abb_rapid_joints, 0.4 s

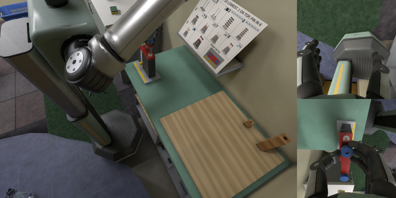R joints 119 -3 -108 97 -67 28 2, 429 91 1154, -2 0 -100, -99 -15 2, 27, tips 0 -22 145, 23 15 145, 0 23 147, -23 16 145. L joints 0 27 -106 29 -1 6 -90, -21 365 470, -17 -12 -98, 96 -25 -13, 126, tips 0 76 145, 23 -74 147, 0 -74 147, -23 -74 147. Torso joints 858. Base. Camera 95 -561 1701, 23 45 -86, 91 -42 2
T_ROB_R: MoveAbsJ [119.3,-3.3,-107.8,96.6,-66.7,28.2,2.0], vmax, fine, tool0;
T_ROB_R: g_MoveTo 26.7;
T_ROB_R: Set_thumb [0.0,-21.7,144.6];
T_ROB_R: Set_index [23.0,14.7,144.9];
T_ROB_R: Set_middle [0.0,22.7,147.5];
T_ROB_R: Set_ring [-23.0,15.5,145.1];
T_ROB_L: MoveAbsJ [0.0,27.4,-106.0,29.4,-0.6,6.3,-90.2], vmax, fine, tool0;
T_ROB_L: g_MoveTo 126.1;
T_ROB_L: Set_thumb [0.0,75.7,144.9];
T_ROB_L: Set_index [23.0,-74.1,146.5];
T_ROB_L: Set_middle [0.0,-74.1,146.5];
T_ROB_L: Set_ring [-23.0,-74.1,146.5];
Set_torso [857.8];
Set_base [0.0,0.0,0.0];

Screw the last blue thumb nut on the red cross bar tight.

T_ROB_R: MoveAbsJ [116.4,-1.8,-104.1,97.0,-70.7,25.1,55.6], vmax, fine, tool0;
T_ROB_R: g_MoveTo 11.9;
T_ROB_R: Set_thumb [0.0,-16.3,143.1];
T_ROB_R: Set_index [23.0,15.9,145.9];
T_ROB_R: Set_middle [0.0,15.9,145.6];
T_ROB_R: Set_ring [-23.0,16.7,145.7];
T_ROB_L: MoveAbsJ [0.0,27.4,-106.0,29.5,-0.6,6.3,-90.2], vmax, fine, tool0;
Set_base [-0.1,0.0,0.0];
